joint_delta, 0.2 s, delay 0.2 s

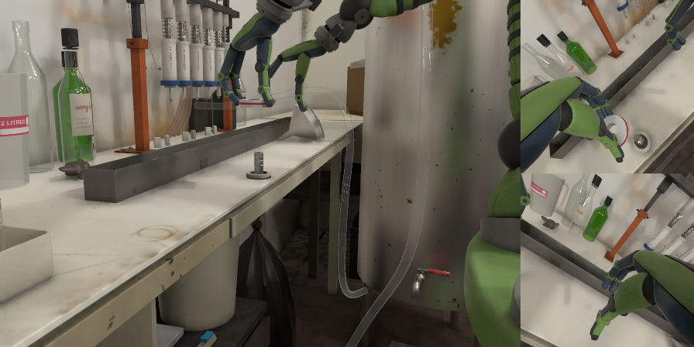R joints -10 -4 -1 120 -49 23 35, 571 -263 686, 21 1 -98, 98 4 21, 63, tips 14 2 145, 23 79 144, 6 79 144. L joints -34 19 4 98 -41 45 40, 571 -28 701, 0 0 -100, -96 29 0, 54, tips 15 -6 146, 23 -76 144, 6 -75 144. Torso joints 330. Camera 273 809 727, 32 -93 -19, -95 -32 0

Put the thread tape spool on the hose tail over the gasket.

R518470451497546463421499t500500500i500500500m500500500 L487516503486495500512485t501493501i499507499m500503499
